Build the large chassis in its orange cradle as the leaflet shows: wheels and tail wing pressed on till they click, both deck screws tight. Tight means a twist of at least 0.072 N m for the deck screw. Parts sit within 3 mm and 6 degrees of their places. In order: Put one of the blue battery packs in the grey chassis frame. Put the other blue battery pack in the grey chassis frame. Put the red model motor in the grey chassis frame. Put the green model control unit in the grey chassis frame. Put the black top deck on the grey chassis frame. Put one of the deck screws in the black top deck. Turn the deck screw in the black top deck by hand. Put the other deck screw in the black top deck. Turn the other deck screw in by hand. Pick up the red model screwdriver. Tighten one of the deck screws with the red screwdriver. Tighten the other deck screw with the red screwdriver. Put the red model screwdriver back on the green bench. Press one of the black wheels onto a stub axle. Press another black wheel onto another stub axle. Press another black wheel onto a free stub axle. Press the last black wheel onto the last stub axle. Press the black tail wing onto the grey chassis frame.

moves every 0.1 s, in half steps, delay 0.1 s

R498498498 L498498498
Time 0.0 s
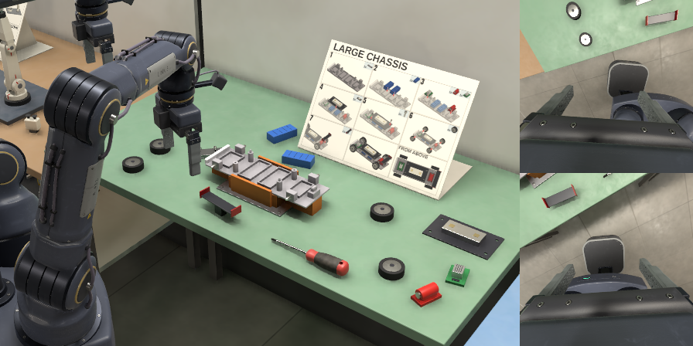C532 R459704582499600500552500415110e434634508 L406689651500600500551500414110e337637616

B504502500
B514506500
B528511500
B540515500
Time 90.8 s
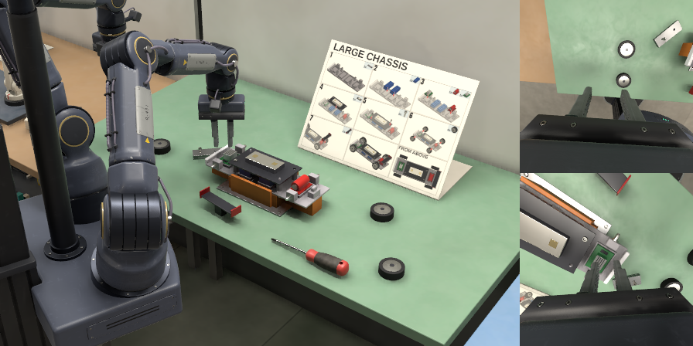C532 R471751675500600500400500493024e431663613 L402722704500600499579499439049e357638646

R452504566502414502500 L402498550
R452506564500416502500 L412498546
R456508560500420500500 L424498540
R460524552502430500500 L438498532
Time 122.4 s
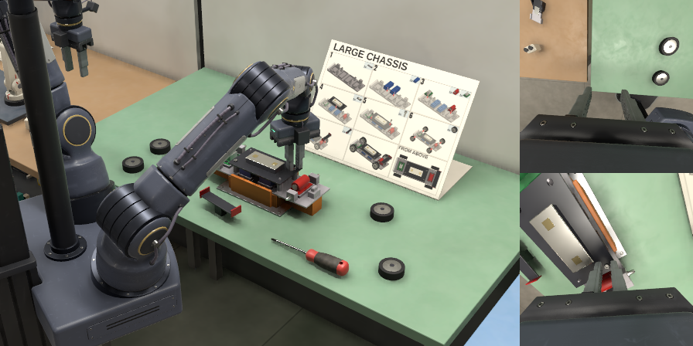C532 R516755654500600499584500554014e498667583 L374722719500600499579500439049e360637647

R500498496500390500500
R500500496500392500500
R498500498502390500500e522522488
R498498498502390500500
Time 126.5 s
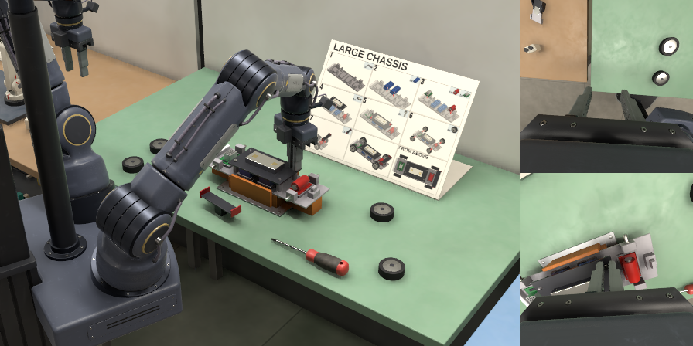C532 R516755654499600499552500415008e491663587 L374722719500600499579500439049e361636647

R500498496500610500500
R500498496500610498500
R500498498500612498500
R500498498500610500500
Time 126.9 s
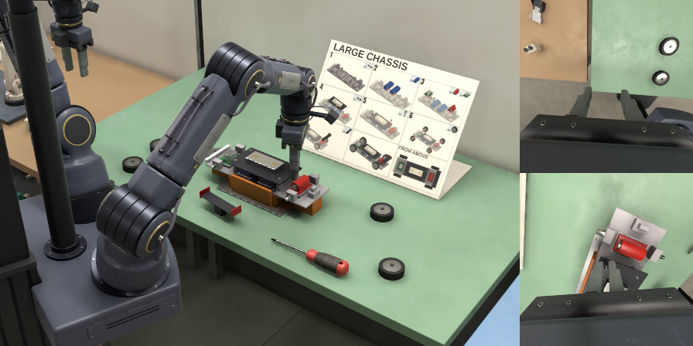C532 R517755654499600500463500407008e484660591 L374722719500600499579500439049e361636647

R500498498500612500500
R500498498500610500500
R500498498500610500500
R500498498500608500500e476500518
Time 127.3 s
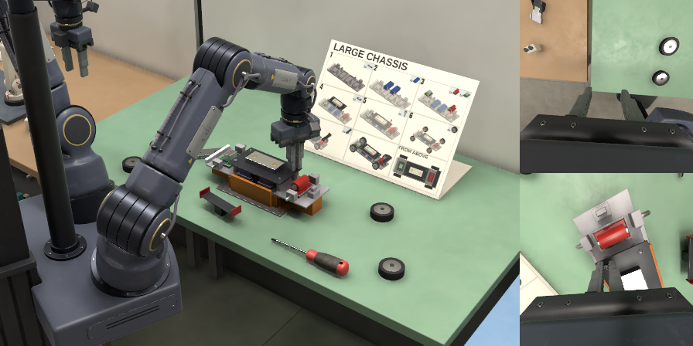C532 R517755653499600501411500455008e480659594 L374722719500600499579500439049e361636647

R500498498500612498500
R500498498500610498500
R500498498500602500500e464504528
R500498498500566500500
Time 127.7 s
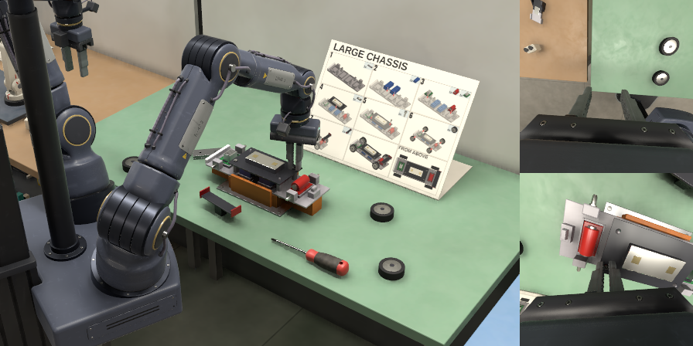C532 R516755653500600501410499544008e472659600 L374722719500600499579500439049e360637647

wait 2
R500498498500500500500
hold
R500498498500500500515
R500498496500500500512
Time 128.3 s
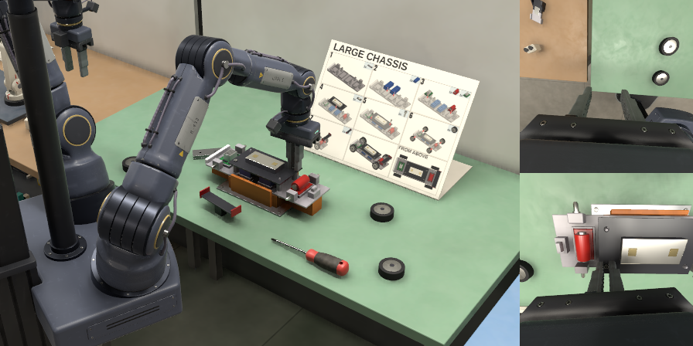C532 R516755653500600500415500552008e470659601 L374722719500600499579500439049e360637646

hold
hold
hold
R498498498
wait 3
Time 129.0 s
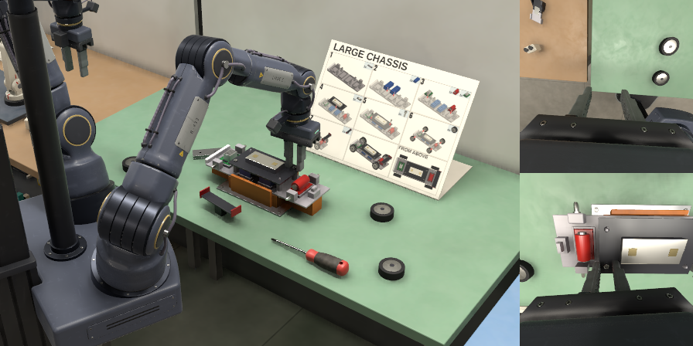C532 R516755653500600500415500552020e470659601 L374722719500600499579500439049e360637647

R502476486500494500500e484488498
R504454472500484500534e480474486
R508458444502464500500e494462460
R514482414500446500500e512460438
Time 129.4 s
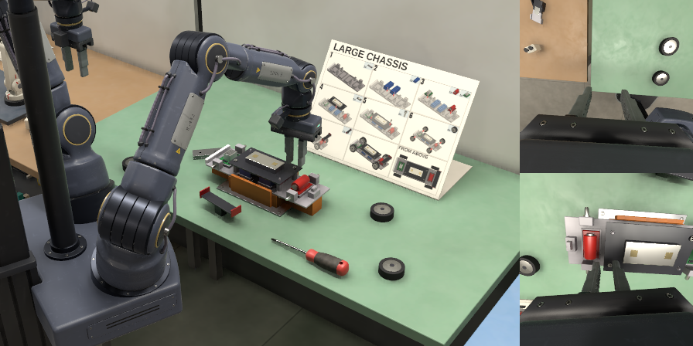C532 R517749649500600501410500544020e468656600 L374722719500600499579500439049e361636647

R518496392500436500500
R520500382500430500500
R518500380500426500500
R518498382500426500500
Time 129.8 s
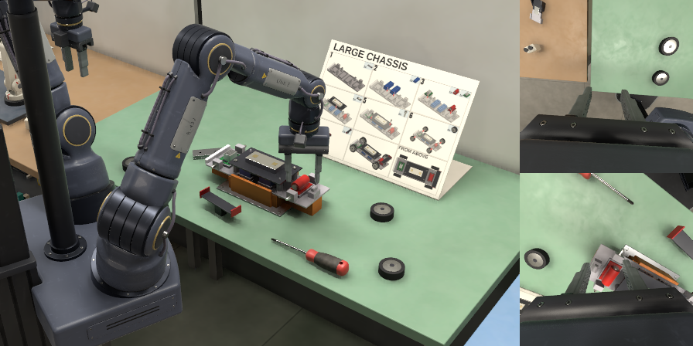C532 R522748623500600501401500490054e473646579 L374722719500600499579500439049e361637647

R518498384500426500500
R520500384498426500500
R520506388498430500500
R518516396500436500500
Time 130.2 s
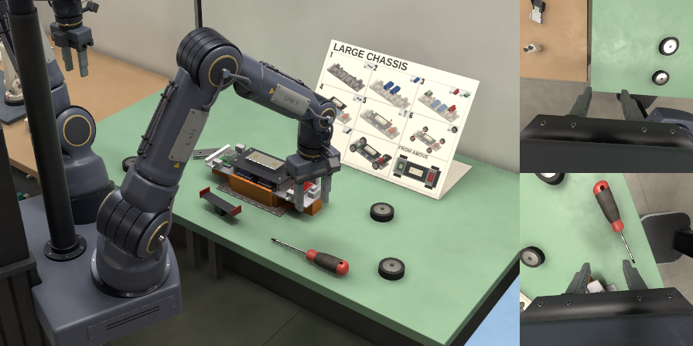C532 R526748602500600500417500445054e476642565 L374722719500600499579500439049e361637647

R514534420500450500500
R508550446500466500500
R504552474500484500500
R500542492
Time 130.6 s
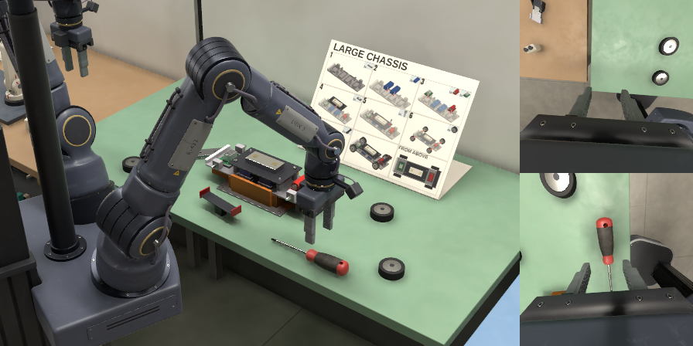C532 R529757587499600501439500421054e481643556 L374722719500600499579500439049e361637647

R498524498
R498506498500500500500
hold
hold
hold
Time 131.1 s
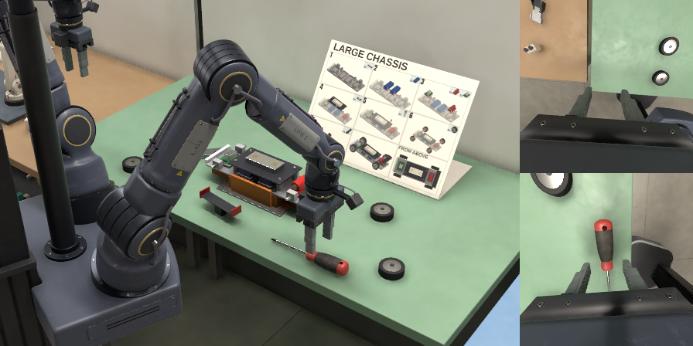C532 R529761587499600501440500420054e484645557 L374722719500600499579500439049e361637647

hold
R500500500
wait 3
R498526498
R498552496
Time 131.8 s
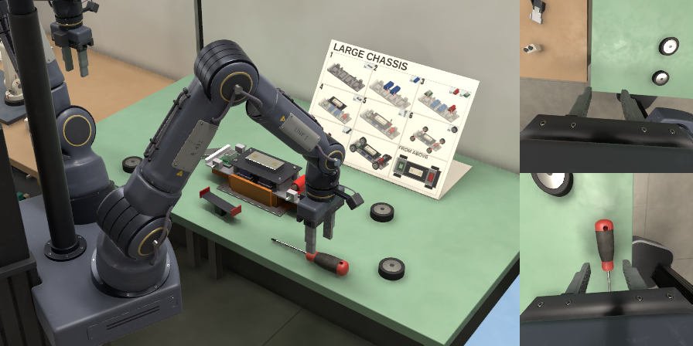C532 R529761587499600501439500420054e484645558 L374722719500600499579500439049e361637647

R500556496
R500542498
R498522498
R498506498
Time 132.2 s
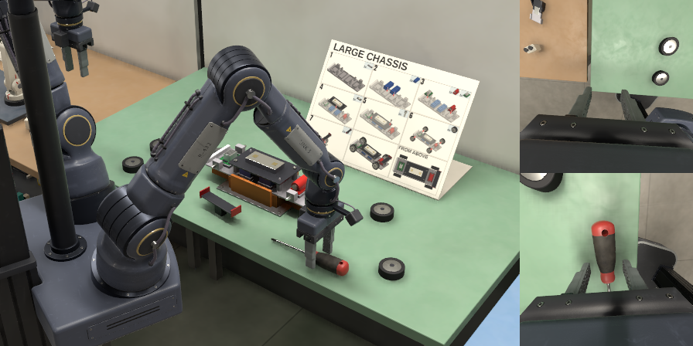C532 R529773587499600500439500420054e490650562 L374722719500600499579500439049e361637647

hold
R498498500500500500460
R500498500500500500460
R500500498500500500460
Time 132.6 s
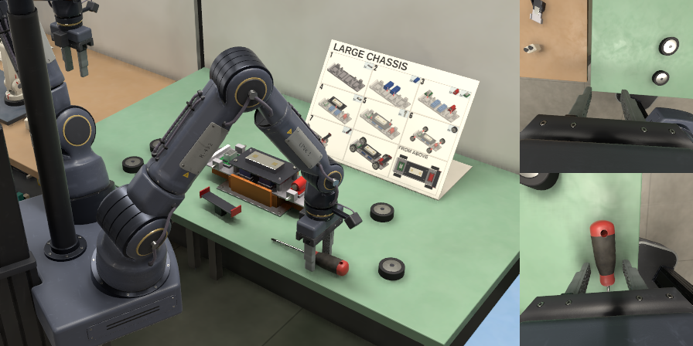C532 R529773587499600501439500420054e490650562 L374722719500600499579500439049e361637647

hold
R498498498500500500460
R498498498500500500467
R500496500
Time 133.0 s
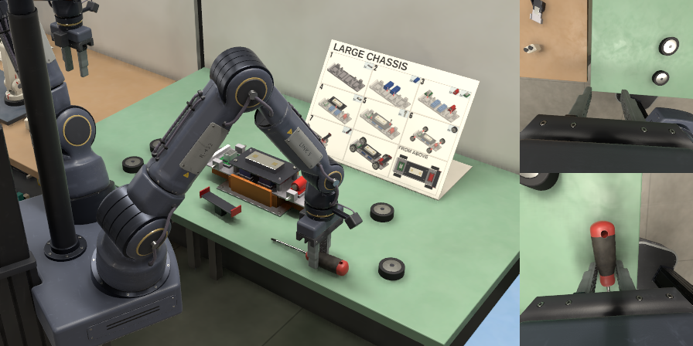C532 R529773587499600500439500420030e490650562 L374722719500600499579500439049e361637647

R500480500
R498460498
R498444498
R498440498
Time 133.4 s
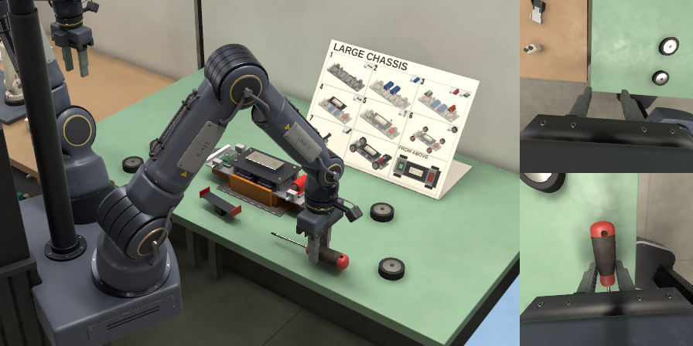C532 R529768587499600500439500420030e488648561 L374722719500600499579500439049e361637647

R500460500
hold
R500498498 L500498498
hold
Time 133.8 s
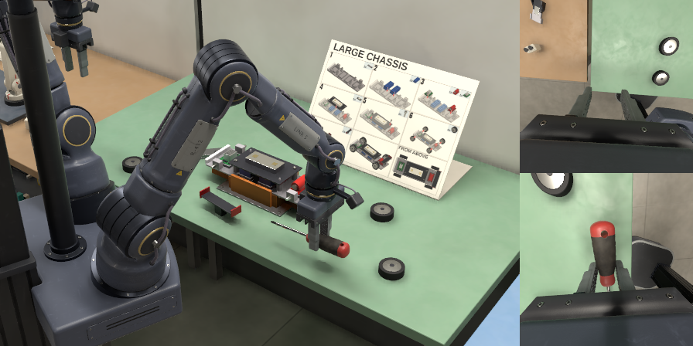C532 R529761587499600500439500420030e483645558 L374722719500600499579500439049e361637647

R498498498
hold
R490492510498490496500 L514496492498504498510
R476482526496474492500 L540494482494510492500
R462472544494456488500 L564490470492516488500
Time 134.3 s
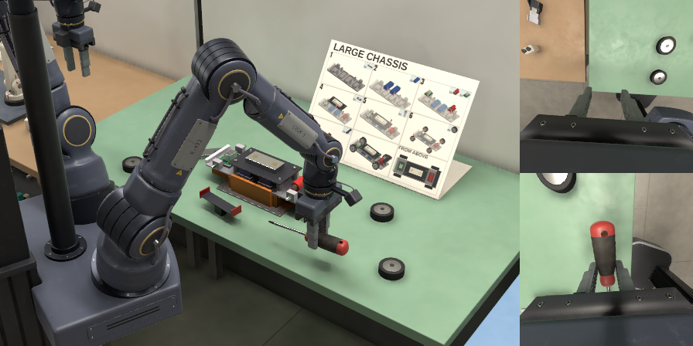C532 R528760589501600499444500417030e483645558 L376722718501600498578498438049e360637647

R450466560492440484500 L584486460488522486500
R446460572492432478500 L598484452484526484500
R440456580496426476500 L608482448480530482500
R438454582500424476500 L608480448480530482500
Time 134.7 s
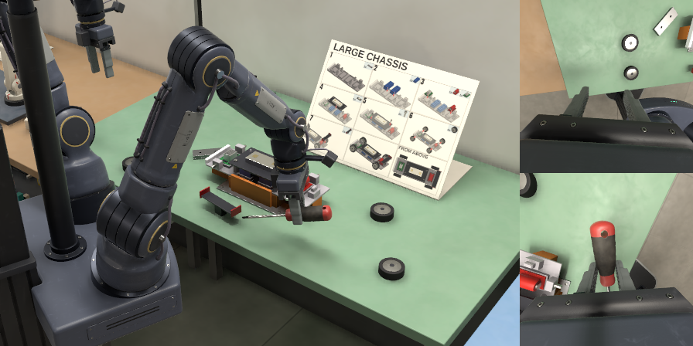C532 R517752603516599498486500401030e473640560 L396719709510599487565484426059e360637648

R436452584504422476500 L612480446478530484500
R434454584506424476500 L610480444478528486500
R434456586510424478500 L608480444478528486500
R432454590514422480500 L610478442476530486500
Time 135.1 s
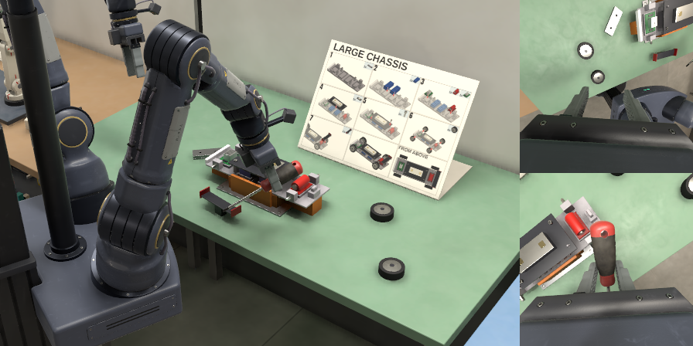C532 R501741624531593518550500413030e462635557 L422715697516593467543463418059e368637656

R430452590518422482500 L612478442476530488500
R428454588520424484500 L606478444476528490500
R424454588522422486500 L606478442474530492500
R428456584522428490500 L604478446474528494500
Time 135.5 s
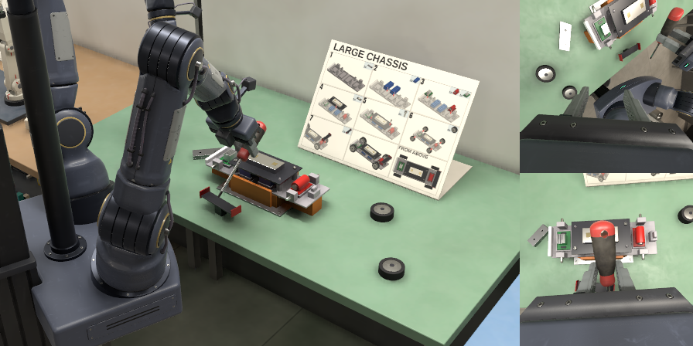C532 R485732644524585547590500455030e462635553 L446710685513584447521445419059e385637664

R432456578520434494500 L604478448474528494500
R444464562518446498500 L592480454478526494500
R454472548516456500500 L580482458480522496500
R470480530512470500500 L556496458486516498500
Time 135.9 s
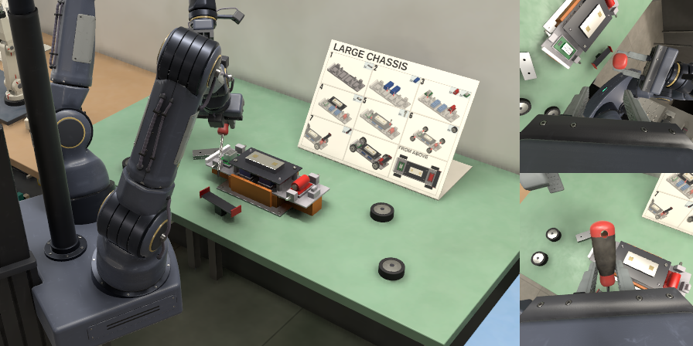C532 R473724657505578563600500493030e469637553 L465706676504574433505433426059e399641670

R488490512 L524522458
L504536454
L498540456
L500536462
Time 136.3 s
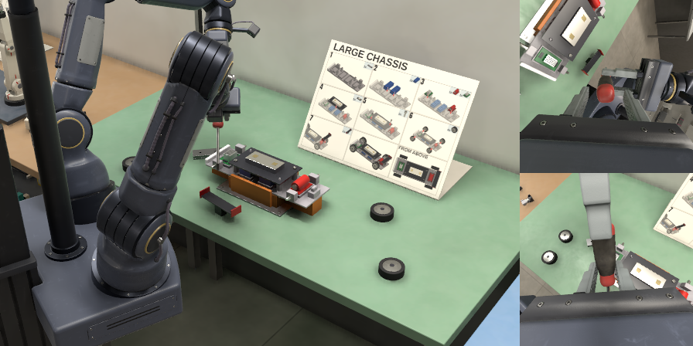C532 R470723660499575566600500502030e473639553 L470711667501571429501429429059e406643671

R500500498 L500532468
L500522476500500500460
L498508488500500500460
L498500496500500500460
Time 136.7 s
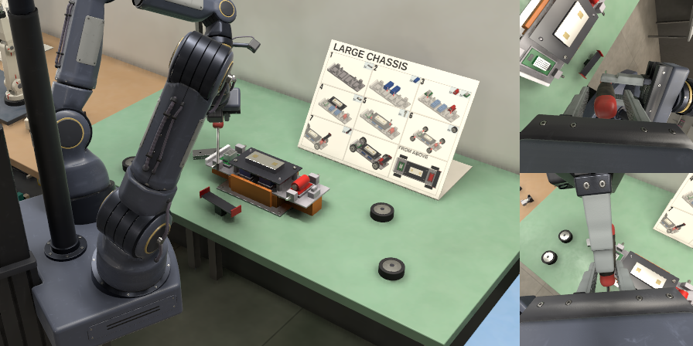C532 R470723660499575566600500502030e473639553 L471717661501571429501429429059e407643670

R498498498500498500500
hold
R500498498500500500500 L498500500500500500460
L498500498500500500469
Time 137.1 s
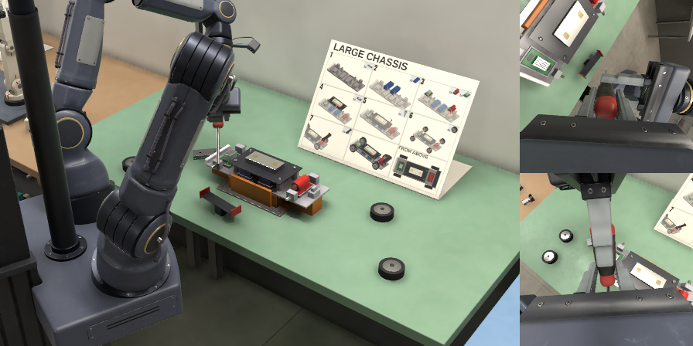C532 R470723660498576565600500503030e474639553 L471717661501571429501429429029e407643670

L498498498
hold
hold
hold
R498500498500500500518
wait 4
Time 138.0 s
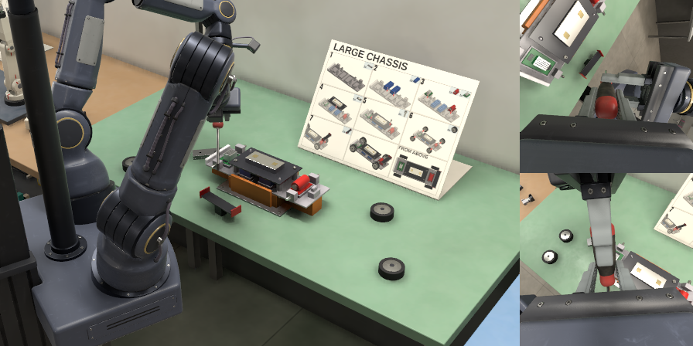C532 R470723660498576565600500503047e474639553 L471717661501571429501429429029e406643670

hold
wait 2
R500474478
R506454458
R536464448504492500500
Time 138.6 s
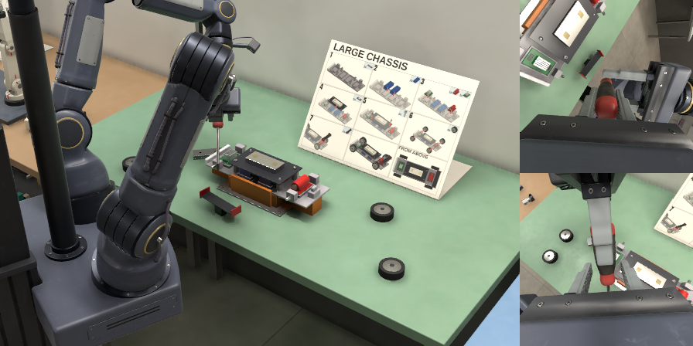C532 R471719657498576565600500503048e473638547 L471717662501571429501429429029e407643670

R570490454508482500500e534518446 L502498496502498500500
R598514464510474502500e556532462 L526494494510492500500
R604528476510472502500 L546490490522488500500e512490474
R608536478512472502500 L566484484532482504500
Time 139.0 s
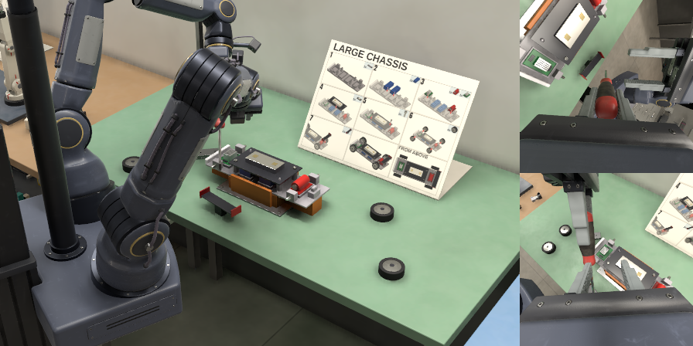C532 R484718649490573568599500514048e479642539 L473717661503573432503432427029e407642669

R612536476512470502500 L582480480540476506500
R610534476512472502500 L594478480546472508500
R602534476510474502500 L602474480548470508500
R582530480508478502500 L602472480550470512500
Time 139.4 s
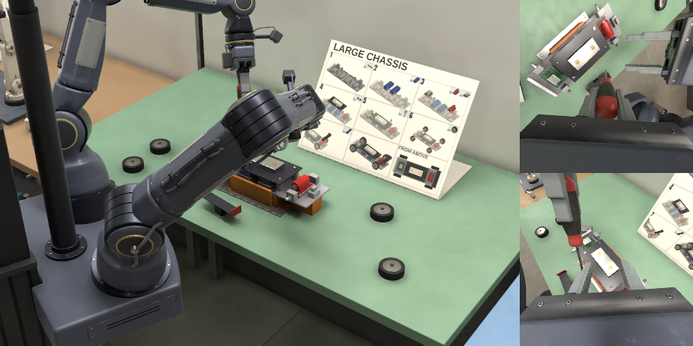C532 R510726644472565570593500537048e504663533 L493713657508591460521459411029e416641657

R564522484506482502500 L596472478548470516500
R536512490504490502500 L584486480542474514500
R512504496 L568504486534478512500
L540522492520486508500
